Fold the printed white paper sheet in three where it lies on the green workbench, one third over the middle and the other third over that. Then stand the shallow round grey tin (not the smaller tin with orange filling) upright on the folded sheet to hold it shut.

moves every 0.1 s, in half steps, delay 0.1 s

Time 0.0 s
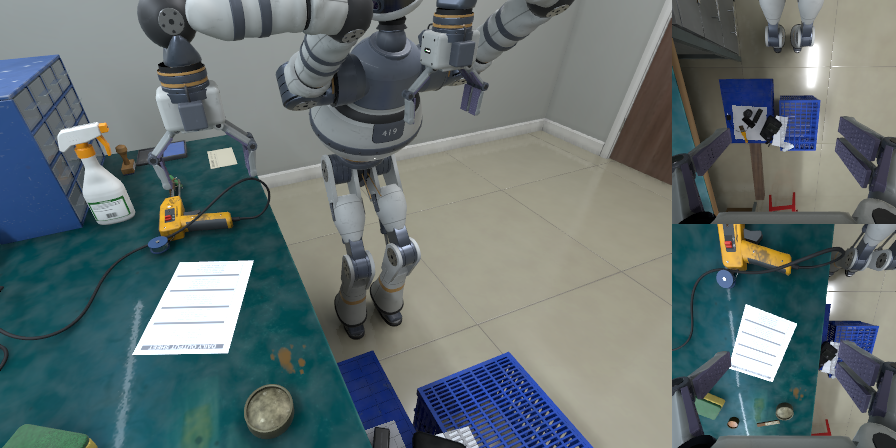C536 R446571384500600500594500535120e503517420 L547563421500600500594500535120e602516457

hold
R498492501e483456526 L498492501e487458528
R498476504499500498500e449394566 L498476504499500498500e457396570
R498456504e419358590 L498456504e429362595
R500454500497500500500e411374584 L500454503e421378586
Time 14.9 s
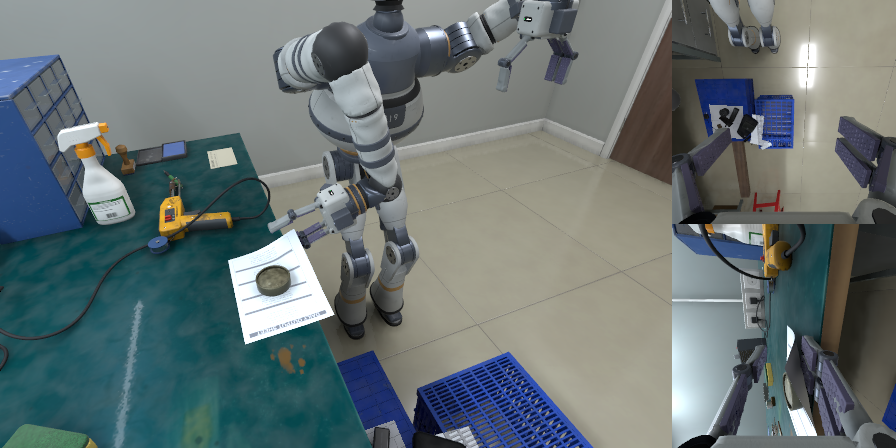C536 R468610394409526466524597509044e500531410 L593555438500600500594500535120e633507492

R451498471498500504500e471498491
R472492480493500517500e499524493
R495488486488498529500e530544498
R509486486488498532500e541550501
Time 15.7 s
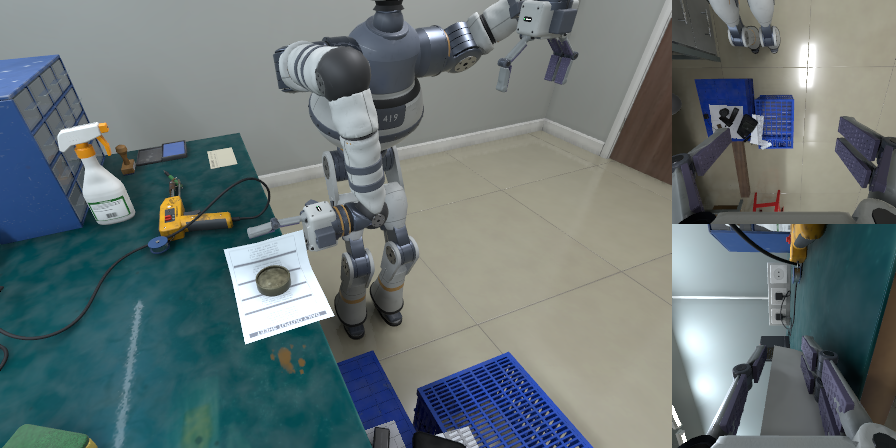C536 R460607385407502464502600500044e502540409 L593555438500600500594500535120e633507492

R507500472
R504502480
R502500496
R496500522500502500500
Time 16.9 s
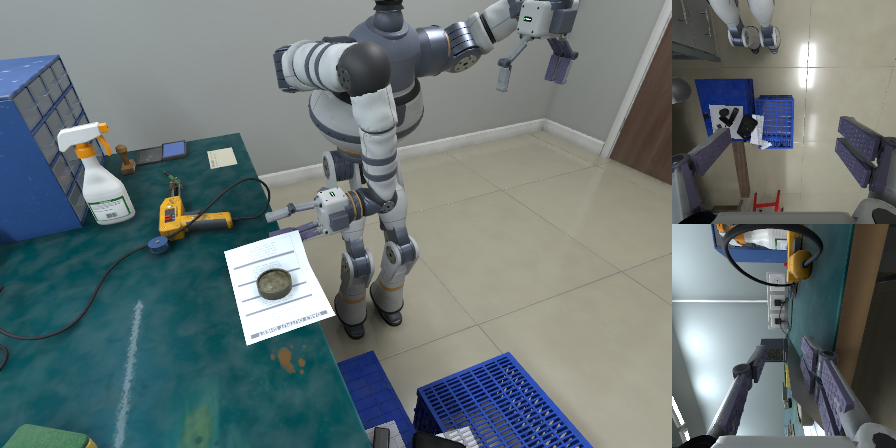C536 R469608399407506464505600502044e511538413 L593555438500600500594500535120e633507492

R580504528507502483500
R554502516505502488500
hold
R503500500
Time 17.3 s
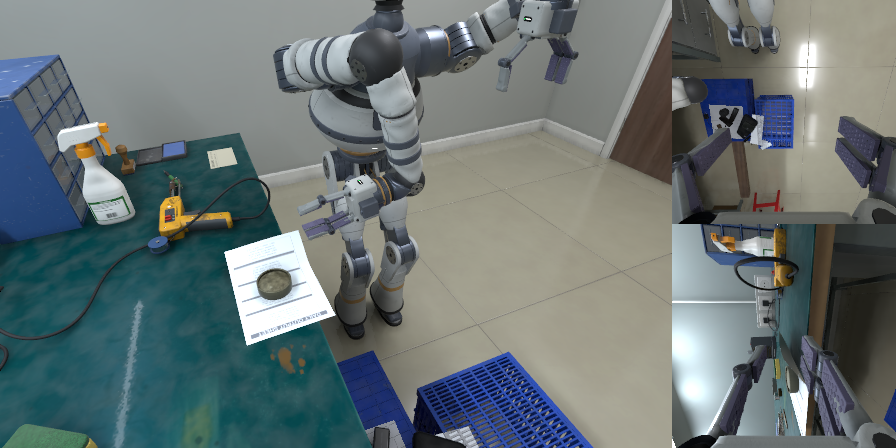C536 R483608405408517465516599506044e516534417 L593555438500600500594500535120e633507492

hold
R501500502
hold
R502500493
R515502460502500499500e491506492
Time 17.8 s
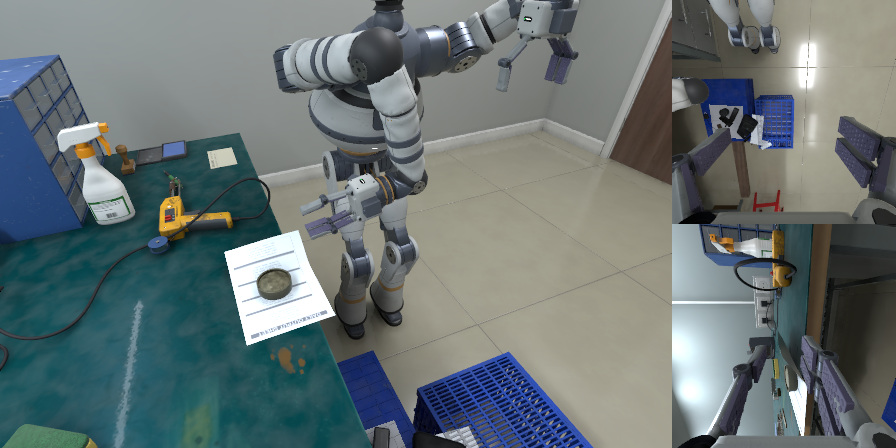C536 R484608405408518465516598506044e516534417 L593555438500600500594500535120e633507492

R529506424502498496500e488510489
R536506402502498496500e488512489
R538506398502498493500e494522490
R539506396e496526493
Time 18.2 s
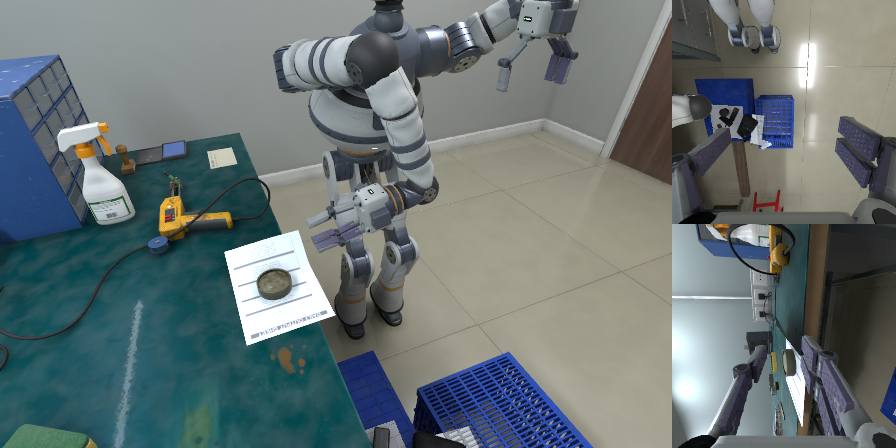C536 R488609393408519466518598507044e514536415 L593555438500600500594500535120e633507492

R539506396502496493500e500532494
R541506395502494493500e505540496
R540510398e506556498
R534532409502494496500
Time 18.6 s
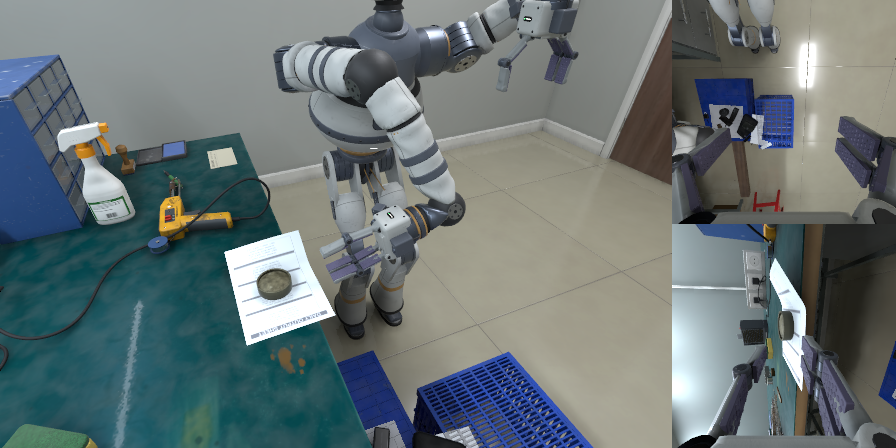C536 R496610372409524467522597509044e514543414 L593555438500600500594500535120e633507492

R520548423
R485538444
R454514460
R455486476
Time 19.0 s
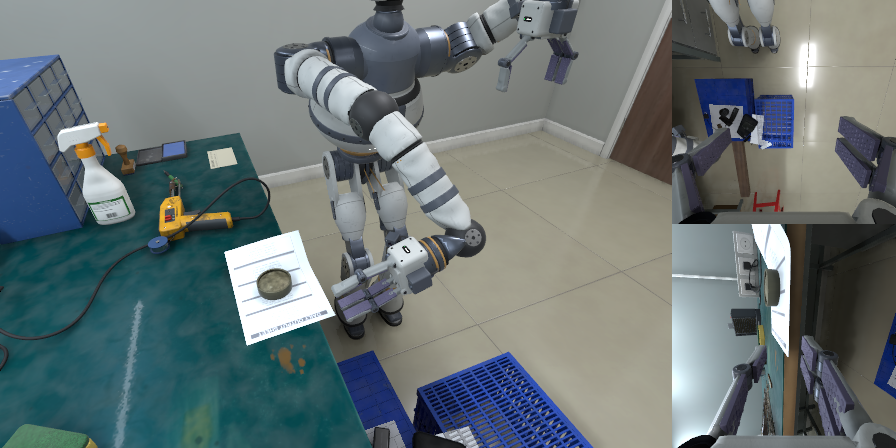C536 R499617357409526466524597510044e515560414 L593555438500600500594500535120e633507492

R477470489
R489464496
R487470498
R468484494
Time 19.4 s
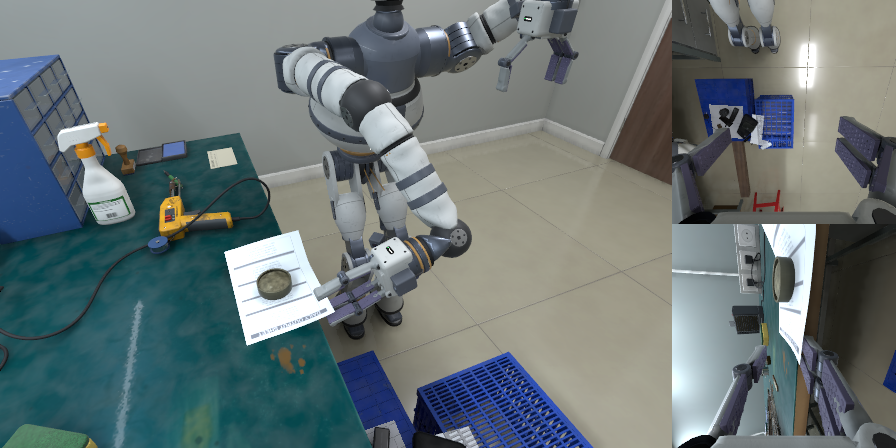C536 R493612354410526464524597510044e511552412 L593555438500600500594500535120e633507492

R450494488
R437498486e460482482
R436500487
R437500489
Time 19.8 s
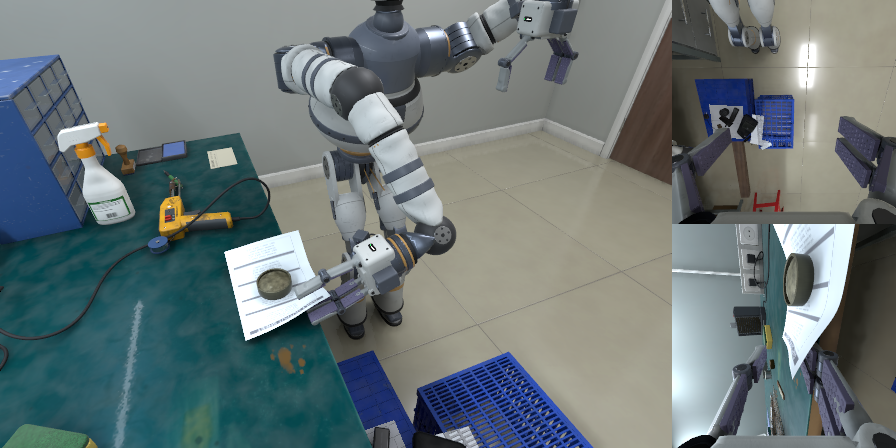C536 R484610352410526464524597510044e506547409 L593555438500600500594500535120e633507492

R443500489498500501500
R465492496492500515500
R486486505487500530500
R500486516487500533500
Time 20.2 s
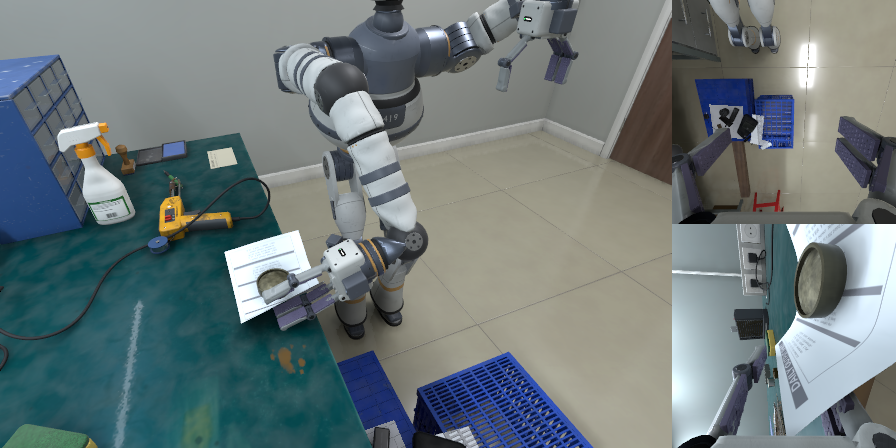C536 R473609350409522464520598508044e501546407 L593555438500600500594500535120e633507492

R500488521490500528500
R494490524495504518500
R490494525498508510500
R487498525498506504500
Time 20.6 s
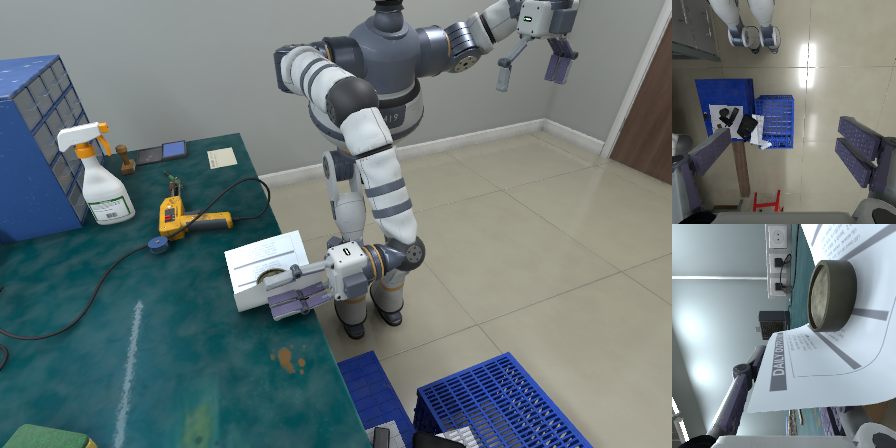C536 R473607354407502463502600501044e505552409 L593555438500600500594500535120e633507492

R487502525e490492495
R490502516
R498500504
R510498481500498500500
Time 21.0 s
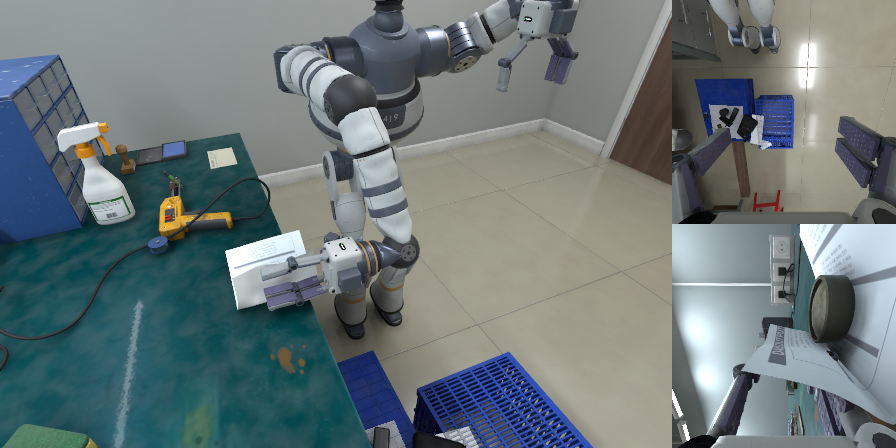C536 R470607358406500466500600500044e504550408 L593555438500600500594500535120e633507492

R522500462500494500500
R534502451
R546504452
R562504467502498496500
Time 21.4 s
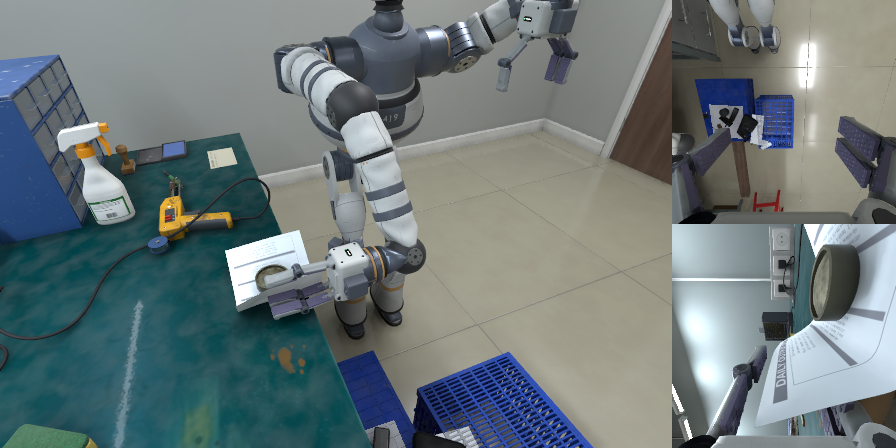C536 R474607352407500464500600500044e506554409 L593555438500600500594500535120e633507492

R577504488503498492500
R586502507505496488500
R588502521507498483500
R586502531508498482500
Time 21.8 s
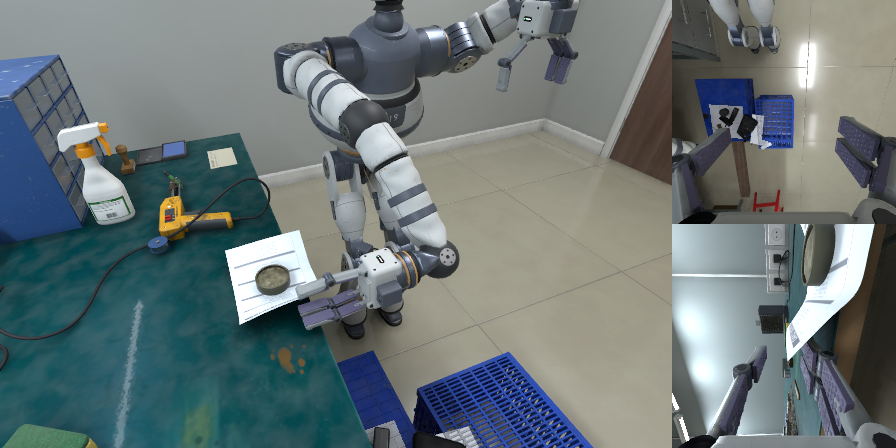C536 R488608349407505464505600502044e511562413 L593555438500600500594500535120e633507492

R579502532507500483500
R551502522504500489500
hold
hold
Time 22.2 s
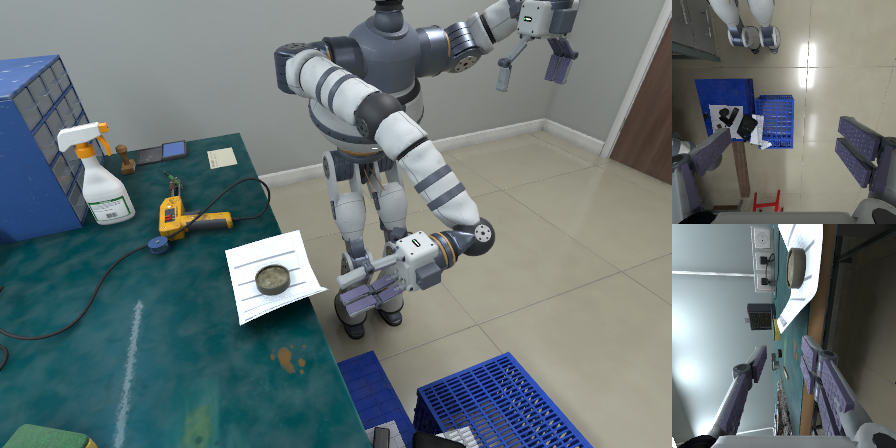C536 R503608354408517464516599506044e518560417 L593555438500600500594500535120e633507492

hold
hold
R484480506507500483516e472420477
R469460514514500464500
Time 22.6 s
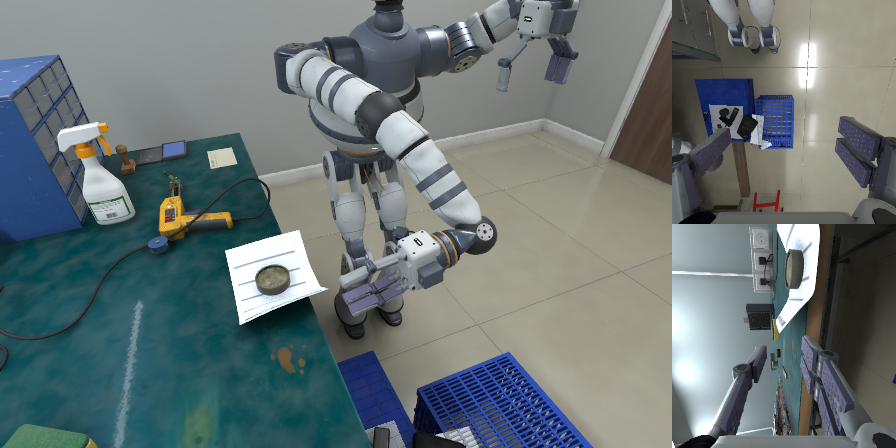C536 R503608355409518464517598507044e518560417 L593555438500600500594500535120e633507492

R461442519517500450529
R454444527522502443500
R446452529525502438531
R436474530525502435500e338390504
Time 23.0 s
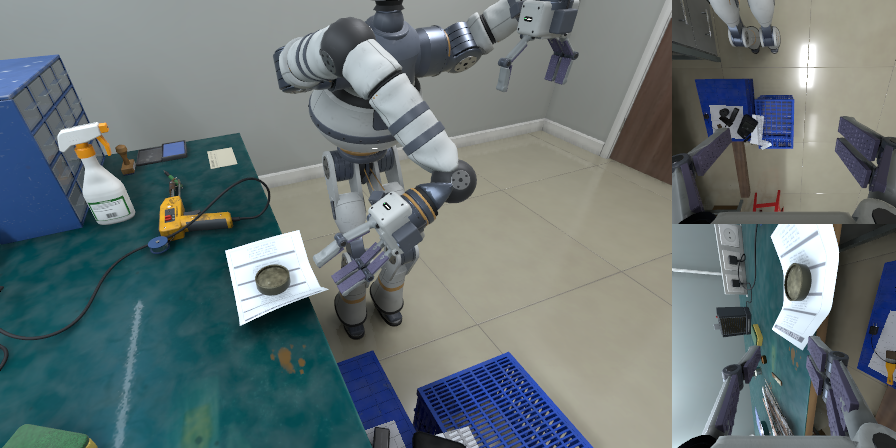C536 R495598358421551467548586519071e504530412 L593555438500600500594500535120e633507492

R430494532525504435500e325428510
R427504532525504435500e317460520
R427506532524502436505e315486532
R428512534524502436500e317516541
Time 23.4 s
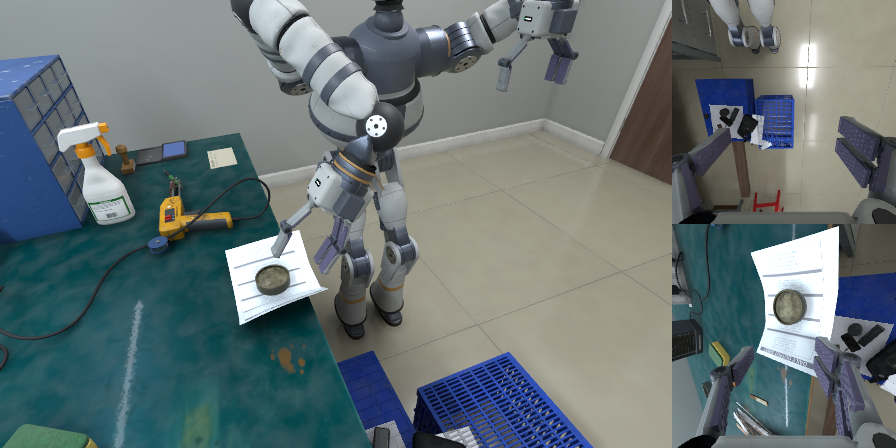C536 R481596365451585479579553530078e471513414 L593555438500600500594500535120e633507492

R436520530525502438500
R449534524522502440500
R463542519520500450500
R478530511512500468500
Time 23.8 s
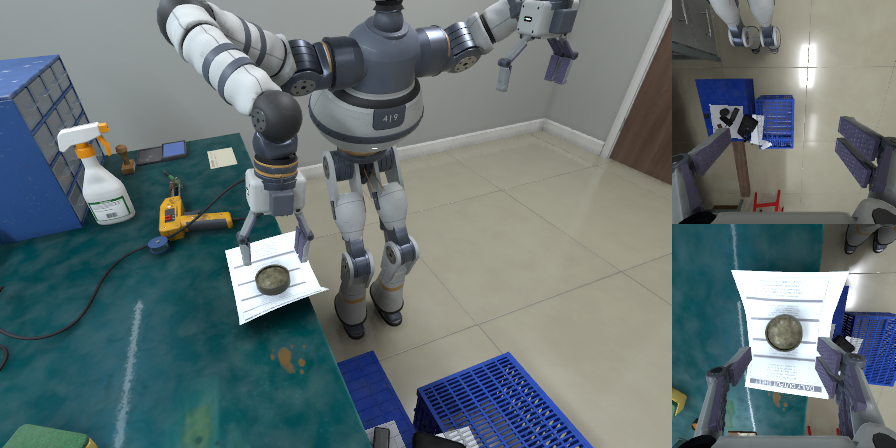C536 R469601370491599494593511535080e438519422 L593555438500600500594500535120e633507492

R490514506507500486500
R497504503502502496500
hold
hold
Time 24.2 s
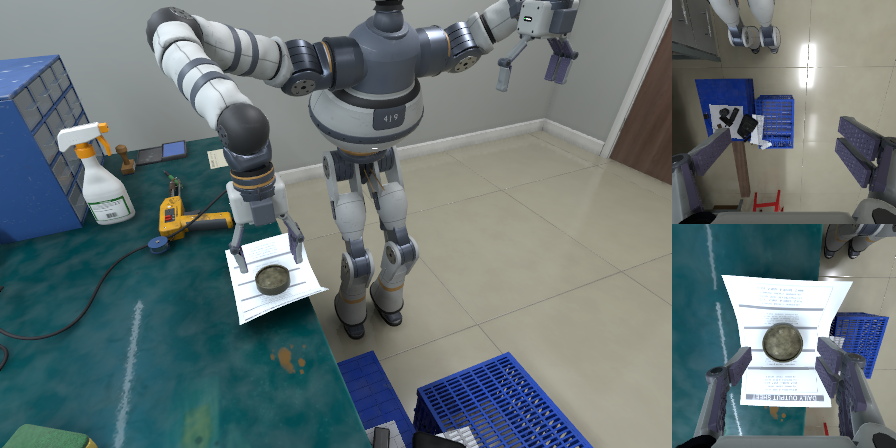C536 R467604371501600498594499535080e430525425 L593555438500600500594500535120e633507492

hold
R500526500500500500494
R500552500500500500490
R498558501
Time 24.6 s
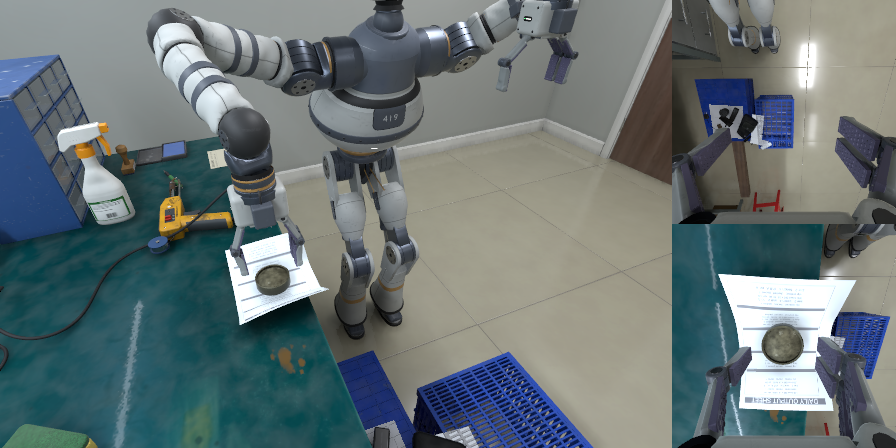C536 R467607371501600498594500535080e430525425 L593555438500600500594500535120e633507492

R500544500
R500528500
R497520500
R489510496500504500500e491512502
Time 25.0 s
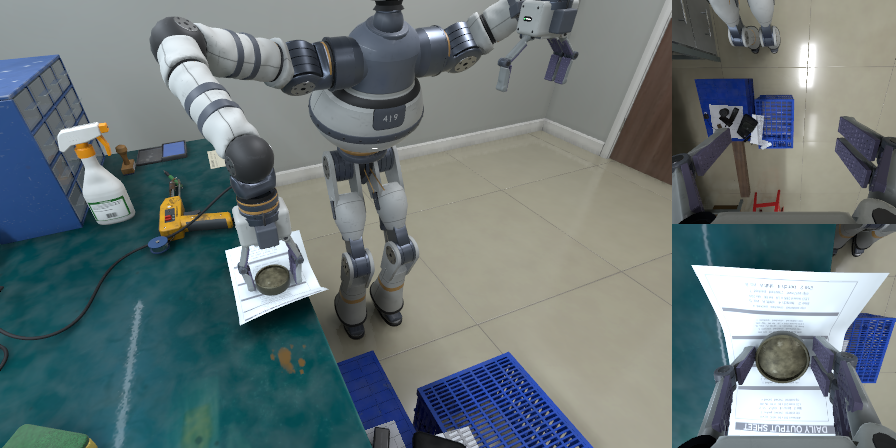C536 R467615372501600499594500535070e432528422 L593555438500600500594500535120e633507492

R478506496500508500500
R461506492500512500500
R448506490500516500497
R434506486500520500508
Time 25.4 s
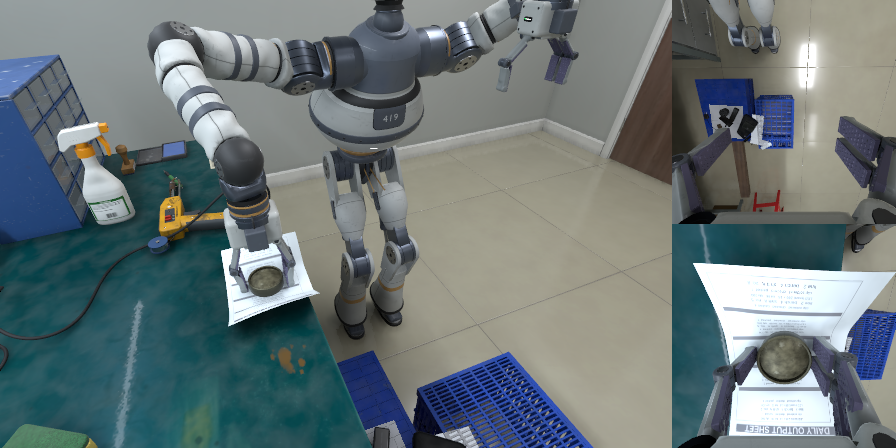C536 R462616370502600498596499529070e430530423 L593555438500600500594500535120e633507492

R423506482500524503500
R418506479500526503500
R419506481500526503490
R430506484500522503490
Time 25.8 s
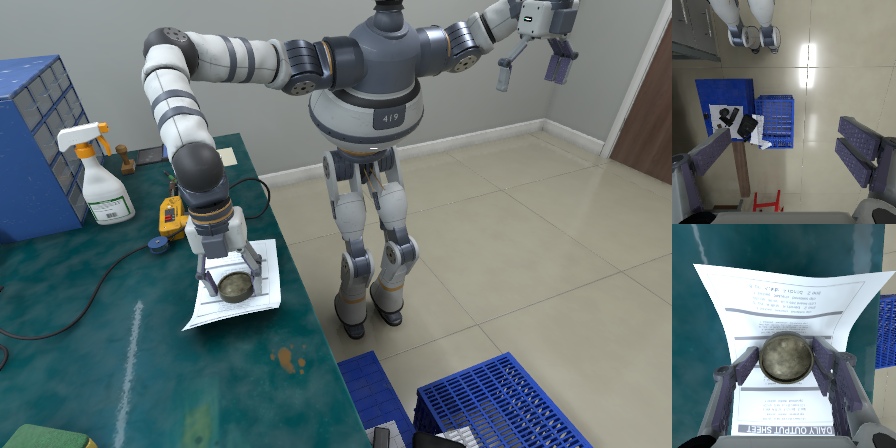C536 R448616367502600499599498513069e426532426 L593555438500600500594500535120e633507492

R444506488498516504490
R454506490498514504500
R458506492500512503510
R469508495500508503507
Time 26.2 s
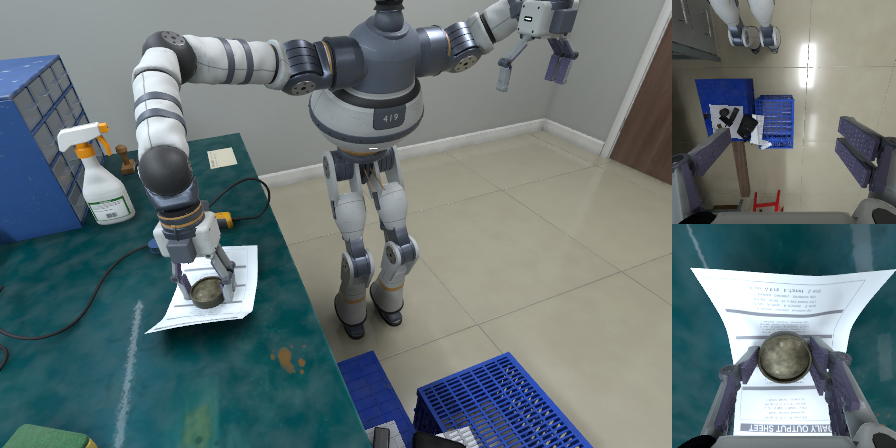C536 R438615364501600498600499502061e424534427 L594555438500600500594500535120e633507492

Re494510502
hold
hold
hold
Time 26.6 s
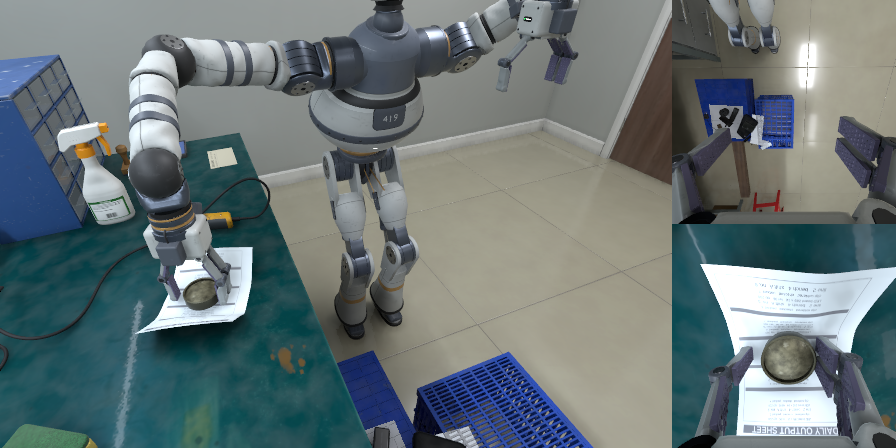C536 R435616364500600498600500499071e424535427 L593555438500600500594500535120e633507492

hold
hold
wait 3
R500500500500500500504
R500494500
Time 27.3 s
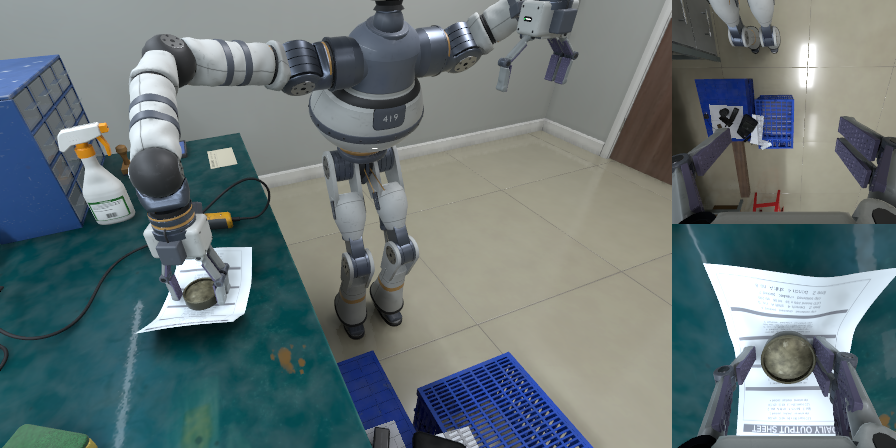C536 R435615364500600498600500500070e424535427 L593555438500600500594500535120e633507492

hold
hold
hold
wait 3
R506500500500498500497
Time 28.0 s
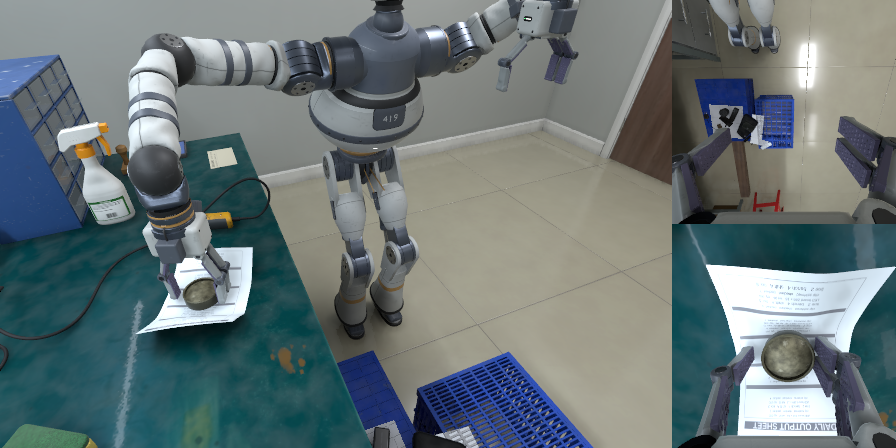C536 R435615364500600498600500499075e423535428 L593555438500600500594500535120e633507492

R510500502500496500500
R510500502500496500479
hold
hold
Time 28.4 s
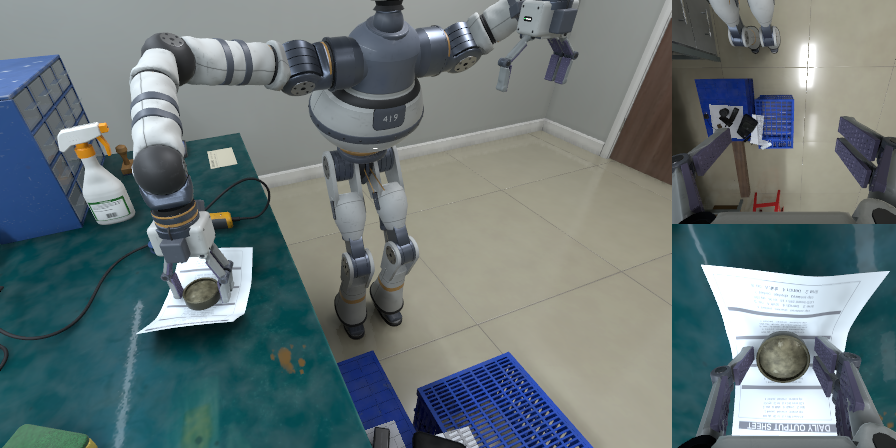C536 R437615364500600498600500502070e424534428 L593555438500600500594500535120e633507492

hold
hold
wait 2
R499484498500500500490
R500466494
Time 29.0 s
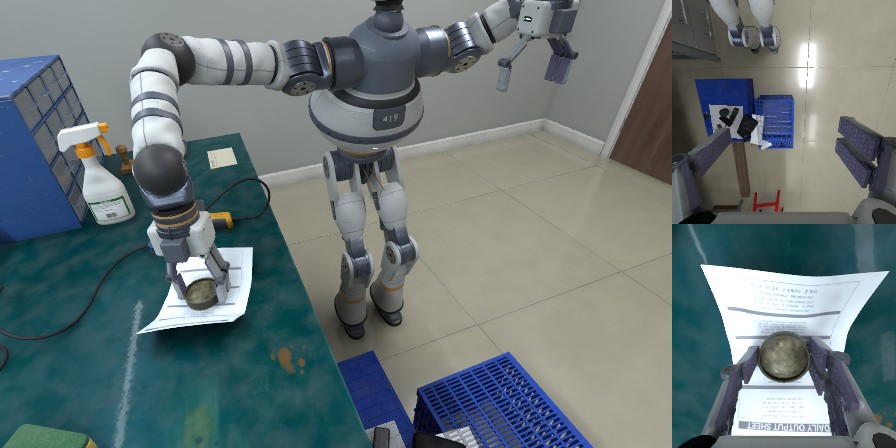C536 R437615364500600498600500502061e424534428 L593555438500600500594500535120e633507492

R500450484
R502446475
R507456454
R512474438
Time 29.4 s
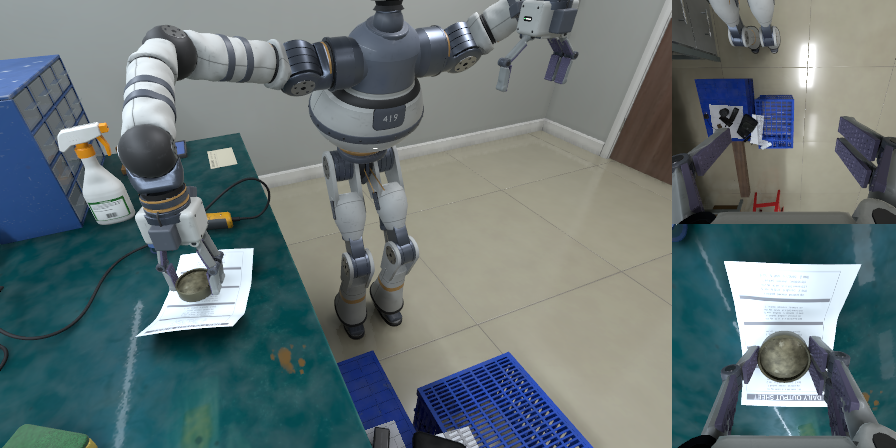C536 R437605361501600498600499502061e425531427 L593555438500600500594500535120e633507492

R512502444
R505522461
R500536476
R500538484
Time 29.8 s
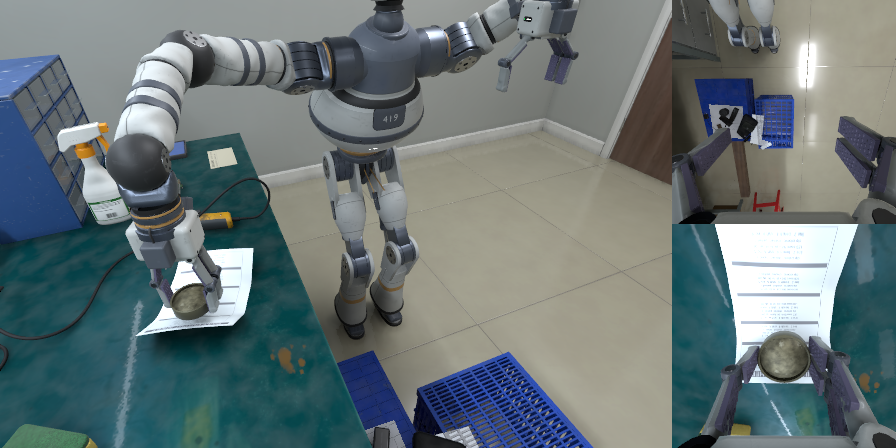C536 R439606351500600499600500502061e436532418 L593555438500600500594500535120e633507492

R499536490
R499532493
R500524497
R500516500500500500523
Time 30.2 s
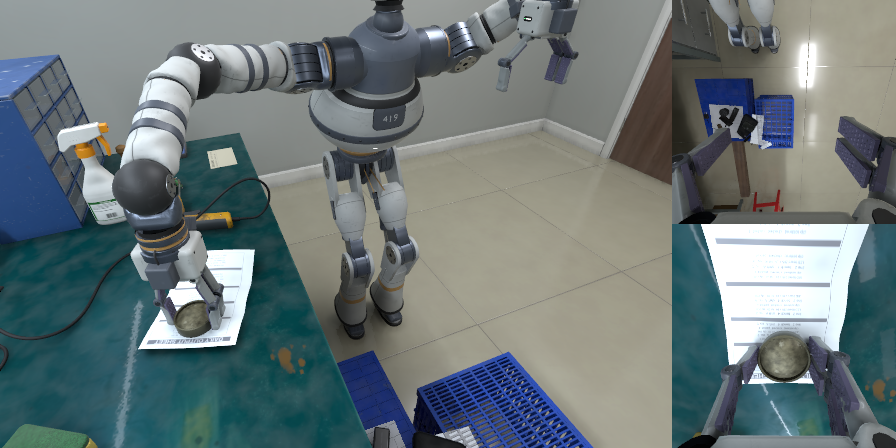C536 R439613349500600498600500502061e438537415 L593555438500600500594500535120e633507492

R500508500
hold
hold
hold
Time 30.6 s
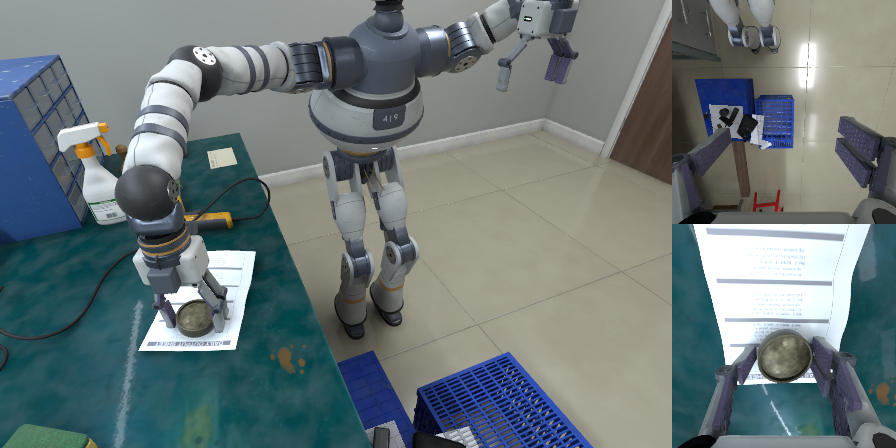C536 R439615349500600499600500502078e439538414 L593555438500600500594500535120e633507492

hold
hold
hold
hold
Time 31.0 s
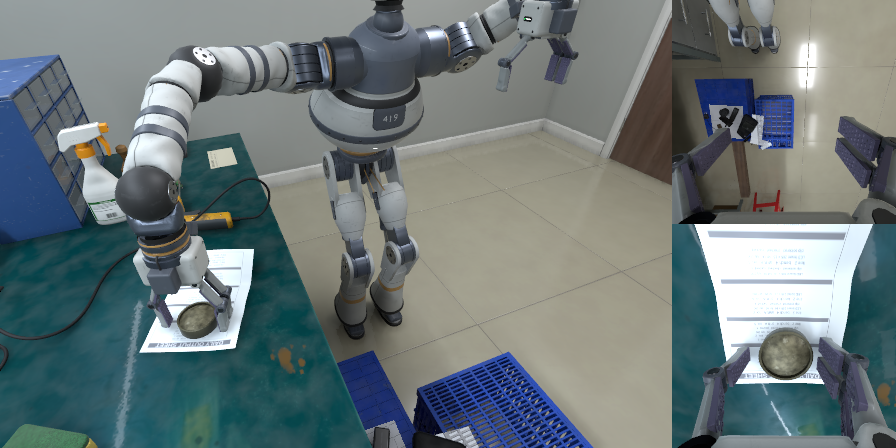C536 R439615349500600498600500502084e439538414 L593555438500600500594500535120e633507492

hold
hold
hold
hold
R499458511500500500507
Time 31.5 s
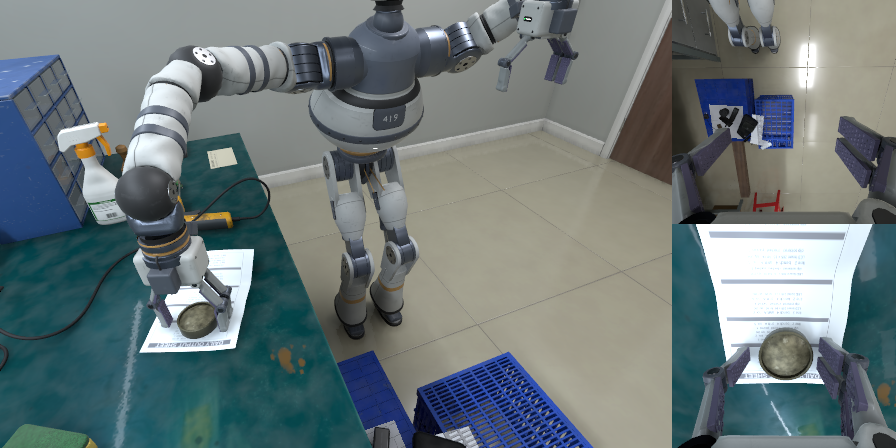C536 R439615349500600498600500502084e439538414 L593555438500600500594500535120e633507492

R498420525500500500513e468456533
R497410554e443450556
R495432582504500502514e427468572
R496464602506496500500e415500583
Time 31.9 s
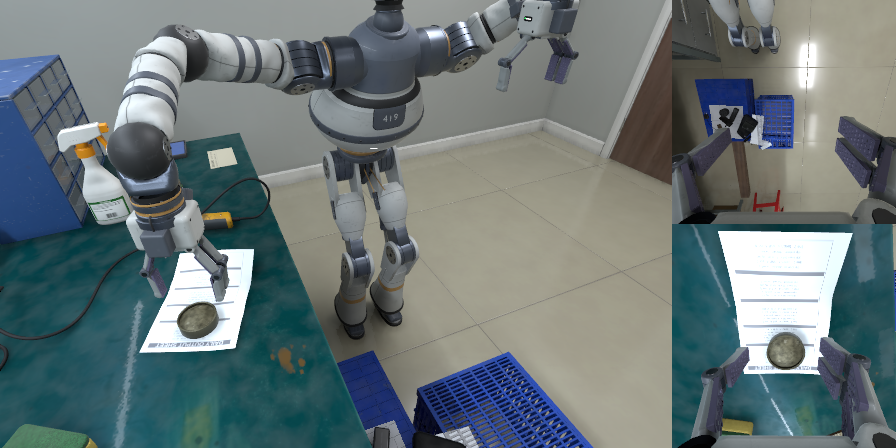C536 R438601356500600498600500502093e432531421 L593555438500600500594500535120e633507492

R497490609506492500500e410550585
R500508612504488499500e414608584
R499510610504488499500e431636579
R496514607503488500500e454630572
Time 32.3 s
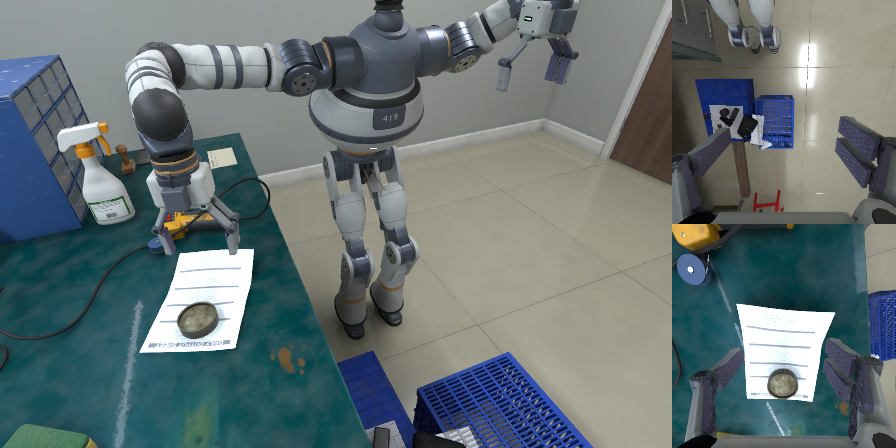C536 R438599377500600498600500508098e414540438 L593555438500600500594500535120e633507492

R495512597503490500500e475594565
R494510569504494502500e486550547
R496506538e494516521
R498504513506498500500
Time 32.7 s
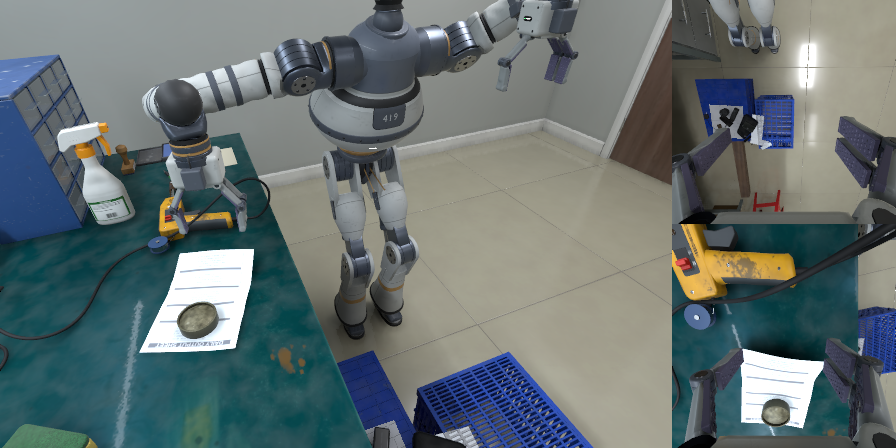C536 R437601393500600498599500514098e408561452 L593555438500600500594500535120e633507492

R500502506
hold
hold
hold
R500536500e497498508
